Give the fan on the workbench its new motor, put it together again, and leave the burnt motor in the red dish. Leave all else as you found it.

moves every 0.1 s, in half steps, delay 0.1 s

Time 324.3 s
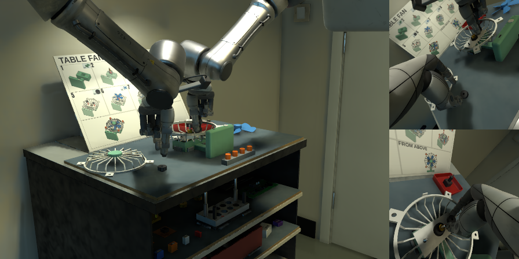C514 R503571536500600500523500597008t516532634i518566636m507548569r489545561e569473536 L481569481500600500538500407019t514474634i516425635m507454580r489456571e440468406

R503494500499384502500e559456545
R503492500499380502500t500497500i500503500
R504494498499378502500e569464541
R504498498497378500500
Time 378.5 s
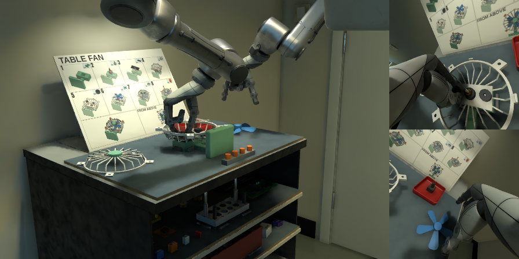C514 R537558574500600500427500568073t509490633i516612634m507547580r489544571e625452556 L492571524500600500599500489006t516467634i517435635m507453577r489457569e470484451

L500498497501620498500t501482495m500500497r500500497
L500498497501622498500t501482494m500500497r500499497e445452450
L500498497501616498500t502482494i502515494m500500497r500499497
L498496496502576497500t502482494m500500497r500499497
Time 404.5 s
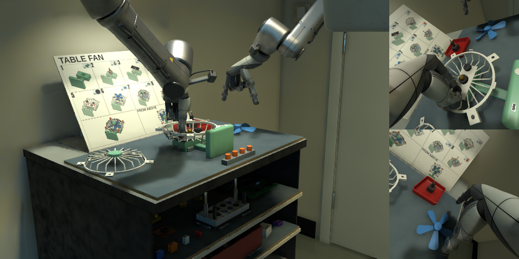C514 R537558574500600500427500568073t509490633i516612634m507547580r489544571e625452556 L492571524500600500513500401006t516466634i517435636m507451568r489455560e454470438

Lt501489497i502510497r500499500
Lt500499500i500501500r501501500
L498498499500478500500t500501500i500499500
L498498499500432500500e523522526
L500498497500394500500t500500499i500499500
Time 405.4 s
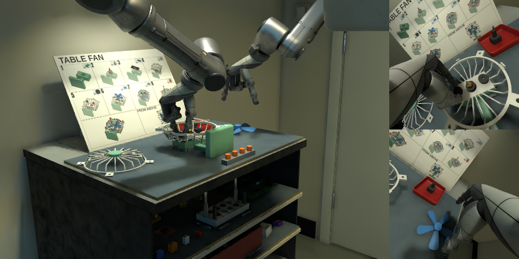C514 R537558574500600500427500568073t509490633i516612634m507547580r489544571e625452556 L491570524502600501585499447012t515470634i517432636m507451568r490454560e463479446

L504502495498378503500m500501508r499500507e590552554
L505502494498402503500t500499500m500500505r500501506
L505500494498448503500m500499504r500501504
L501500496m500500502r500501503
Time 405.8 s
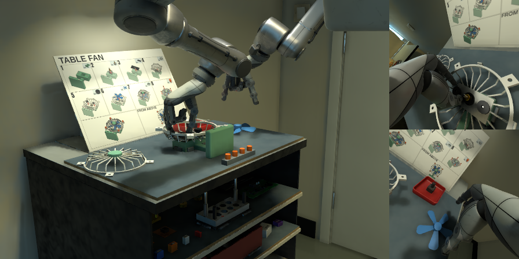C514 R537558574500600500427500568073t509490633i516612634m507547580r489544571e625452556 L491571524501600501596499526015t515472634i516428636m507453575r489456568e479489455

Lm500500502
Lm500500502
Li500502500m500500503
Lt501496500i501506500
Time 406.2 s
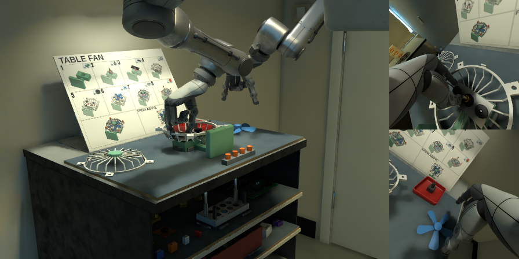C514 R536558574500600500427500568073t509490633i516612634m507547580r489544571e625452556 L491571523500600500594500533014t515471634i516428636m507453578r489457571e481490456

Lt501495500i501507500
Lt501495500i501507500
L500498497501502498500t500501500
Lt501493498i501509497m500500499r500500499
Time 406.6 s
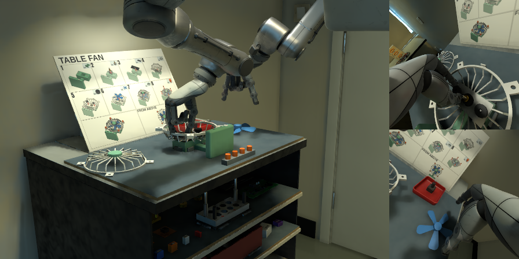C514 R537558574500600500427500568073t509490633i516612634m507547580r489544571e625452556 L492571524499600500594501533009t515468635i517433636m507453580r489457571e481490456

L500498497500502500500t501485495i502515494m500500496r500500497
L501498498500532500500t502479493i503519492
L500498500500578500500t502480494i503518493m500500496r500500497e452468478
L498496499500608500500t501481494m500500497r500500497
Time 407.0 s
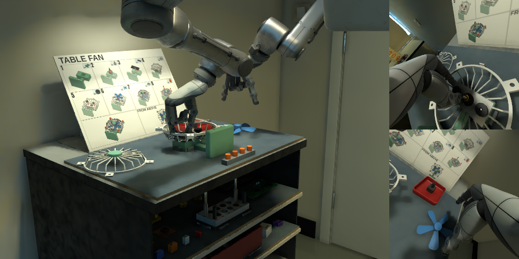C514 R537558574500600500427500568073t509490633i516612634m507547580r489544571e625452556 L491571524500600500597500523007t516467634i517435635m507453577r489457569e479490455

L498496496501618498500t501482495m500500497r500500497e426448455
L500498497501620498500t501482494m500500497r500500497
L500498497501620498500t501481494m500500497r500499497e433448446
L500496497501620498500t502481494m500500497r500499497
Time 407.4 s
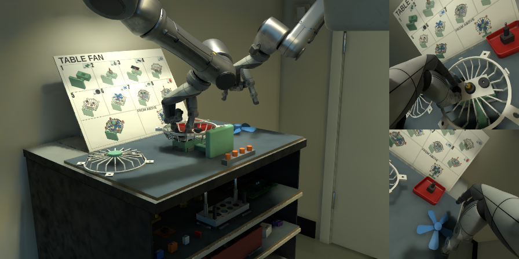C514 R537558574500600500427500568073t509490633i516612634m507547580r489544571e625452556 L492571524499600500582500443006t516467634i517436635m507453573r489457565e464479447

L500496497500620497500t501482494m500500497r500499497e453452456
L498496496501588496500t501481494m500500497r500499498
L498496496502542497500t501481494m500499497
Lt501482494r500498499
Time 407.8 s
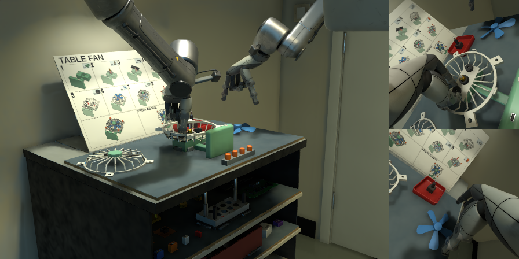C514 R536558574500600500427500568073t509490633i516612634m507547580r489544571e625452556 L492571524499600499517500401006t516466634i517435635m507452570r489455561e455470439

Lt501482494
Lt501482494
Lt501488497i502512496
Lt500497499i500503499r500501500
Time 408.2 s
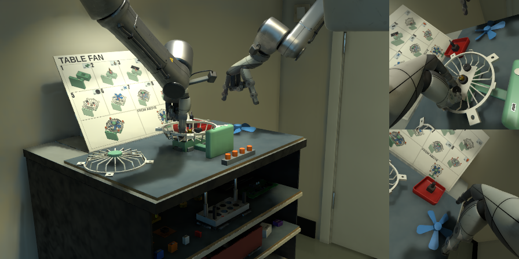C514 R537558574500600500427500568073t509490633i516612634m507547580r489544571e625452556 L492571524500600500512500401007t516466634i517435635m507451568r489453560e454470438

L497498498498484499500t500501500i500499500e507500511
L497498498498440499500e518518519
L497496498500400500500i500499500e534538534
L502494497502382501500t500500499e551546549
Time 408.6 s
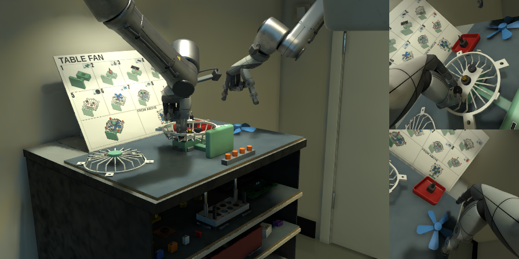C514 R536558574500600500427500568073t509490633i516612634m507547580r489544571e625452556 L491571524501600500540499408010t515469634i517434635m507451568r489454560e455471439

L504492498500380503500t500502500i500497500
L504496498498380503500e573554559
L502500497498378503500t500502500
L504502495498378503500e588554556
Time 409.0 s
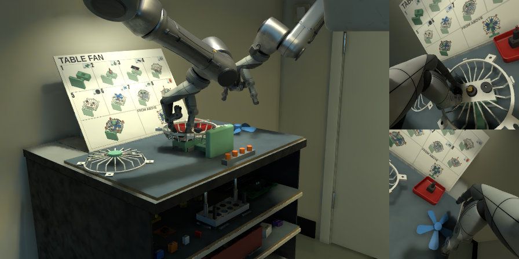C514 R537558574500600500427500568073t509490633i516612634m507547580r489544571e625452556 L491570524502600501593499462013t515471634i517431635m507451568r489454560e466481448

L505504494498394503500t500500499i499499500m500500501r500500501
L505502494498440503500t500499500i499498500m500501506r500501505
L504500495499480502500m499500506r500501506
L501498496m500503505r500501506
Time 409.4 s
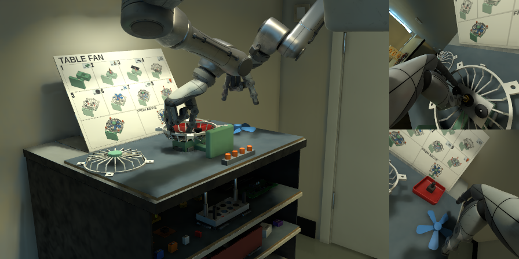C514 R537558574500600500427500568073t509490633i516612634m507547580r489544571e625452556 L491571524500600501595500532014t515471634i516429635m507452571r489455564e480490456

Lm499501506r500501505
Lm500500506r500501504
hold
Li500501500m500499503r500500502
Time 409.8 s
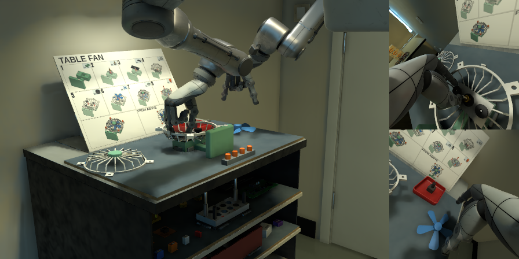C514 R536558574500600500427500568073t509490633i516612634m507547580r489544571e625452556 L491571524500600500595500533014t515471634i516428636m507453578r489456570e480490456

Lt500496500i500505500
L500498497
Lt501496500i501506500
Lt500501500i501506500
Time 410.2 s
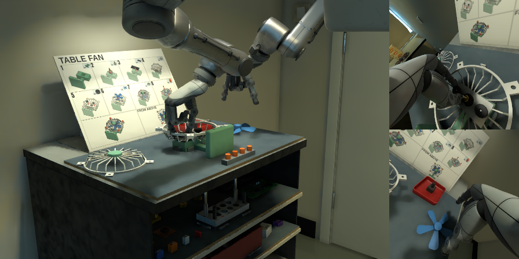C514 R537558574500600500427500568073t509490633i516612634m507547580r489544571e625452556 L491571524500600500595500533010t515469634i516432636m507453580r489456571e480490456

L501498498500502500500t500498499i500503499
L501498498500506500500t501490498i501509497m500500498r500500498
L501498498500540500500t502483495i503515494m500500496r500500497e477482490
L498498499500586500500t501489497i502511496r500500497
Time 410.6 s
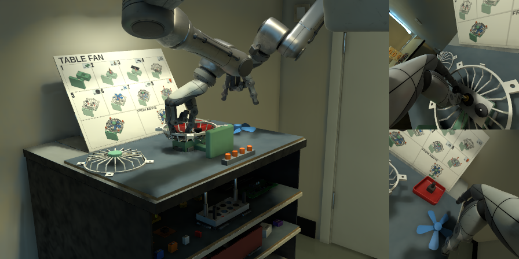C514 R536558574500600500427500568073t509490633i516612634m507547580r489544571e625452556 L492571524500600500596500527008t516467634i517434636m507453579r489456570e480490456

L498498499500612500500t500493498i501508497m500500497r500500497e429452461
L500498497501618498500t501491498i501509497m500500497r500500497
L500498497501620498500t501488497i502511497m500500497r500500497e428446449
L500498497501620498500t501486496i502512496m500500497r500500497
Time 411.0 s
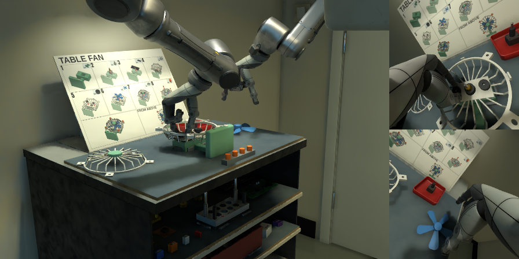C514 R537558574500600500427500568073t509490633i516612634m507547580r489544571e625452556 L492571524499600500586500450007t516467634i517435635m507452575r489456566e467482449

L500496497501620498500t501484495i502514495m500500497r500499497e444450449
L500498497500618497500t502482494i502515494m500500497r500499497
L498496496501580496500t502482494m500500497r500499497
L496496495502534497500t502482495m500500497r500499498
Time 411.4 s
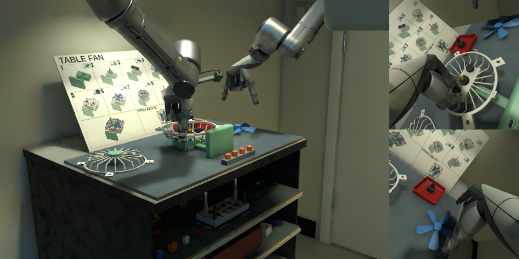C514 R537558574500600500427500568073t509490633i516612634m507547580r489544571e625452556 L492571524499600499519500402007t516467634i517436635m507452571r489455562e456471440

Lt502483495i503516494m500499497
Lt502484495r500498499
Lt502484495
Lt501491497i501509497r500500499
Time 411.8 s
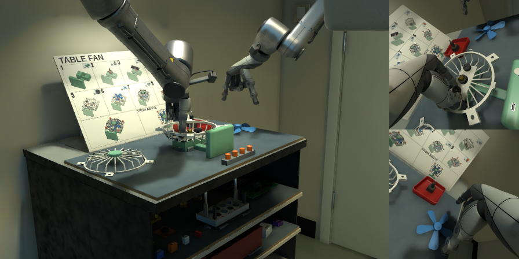C514 R537558574500600500427500568073t509490633i516612634m507547580r489544571e625452556 L492571524500600500512500401007t516466634i517435635m507451568r489453561e454470438

Lt500499500i500501500m500500501r500501501
L498498499498476499500t500501500i499500500e509504512
L497498500500430497500i500499500e522520524
L498496499500394500500t500500499
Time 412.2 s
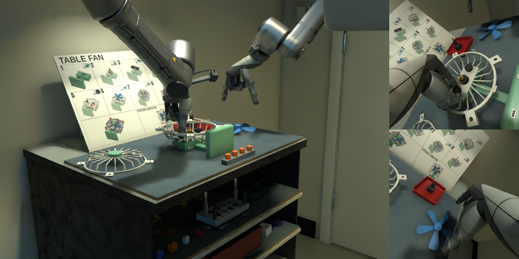C514 R536558574500600500427500568073t509490633i516612634m507547580r489544571e625452556 L492571524501600500526500403010t515468634i517434635m507451569r489454561e454470438

L501492498500382503500t500500499i500499500e554546552
L502492497500378503500t500500499i500497500e564548557
L502496497499378502500t500501500e575552560
L502500497498380503500
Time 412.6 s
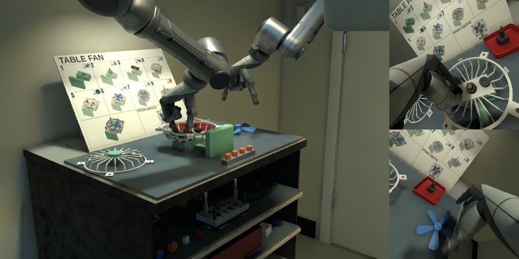C514 R537558574500600500427500568073t509490633i516612634m507547580r489544571e625452556 L491570524502600501590499457012t515470633i517432635m507451569r489454561e463479446

L502502497498380503500e590556554
L504504495498402503500i499499500m500500502r500501503
L505502494498448503500i499498500m500502507r500501505
L502498494499484502500t500500501m500501505r500501506
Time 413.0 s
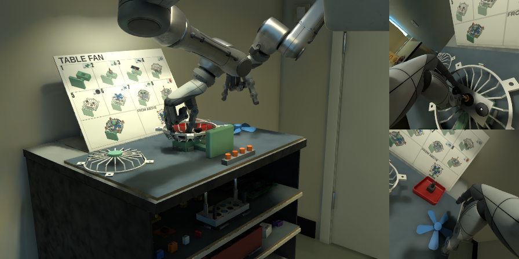C514 R537558574500600500427500568073t509490633i516612634m507547580r489544571e625452556 L491571524500600501595499530014t515471633i517430635m507452570r489455563e479489455

Lr500501506
Lm500501504r500501505
hold
Lm500501504
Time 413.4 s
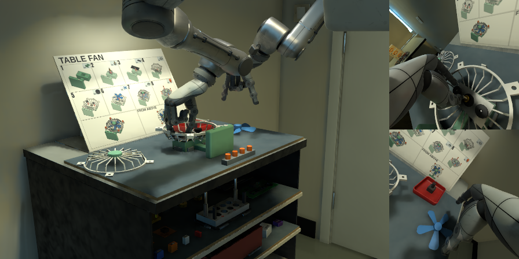C514 R536558574500600500427500568073t509490633i516612634m507547580r489544571e625452556 L491571524500600501594500533014t515471634i516428635m507454576r489456570e480490456

Lt500497500i500502500m499499503
L500498497t501494500i500504500
Li500505500
L500498497t500499500i500505500
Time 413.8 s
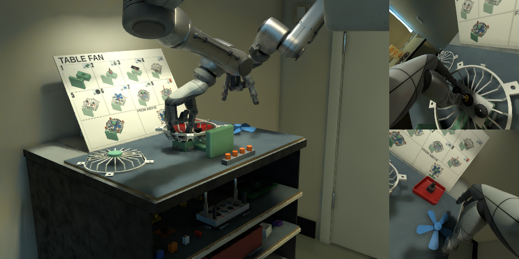C514 R537558574500600500427500568073t509490633i516612634m507547580r489544571e625452556 L492571524500600500594500533010t515468635i516431635m507453580r489456571e480490456

L500498497500502500500i500505500
Lt501494499i501504499
L500498497500512500500t502486496i502510496m500500498r500500498
L498498499500554500500t502483495i502512495m500500496r500500497e469478488
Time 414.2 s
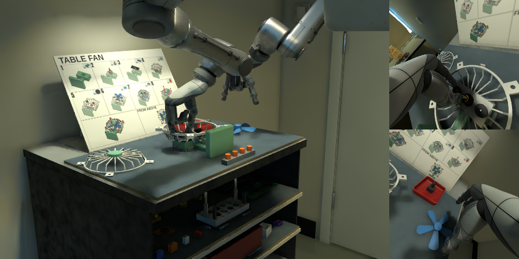C514 R537558574500600500427500568073t509490633i516612634m507547580r489544571e625452556 L492571524500600500595500531008t516468635i517433636m506453580r489456571e480490456

L498498499500596500500t501488496i501508497r500500497
L497498498500616500500t501487496i501510497m500500497r500500497e428450459
L497498498501620498500t501485496i502511497m500500497r500500497
L498498499501622498500t502483495i502513496m500500497r500500497e431446449
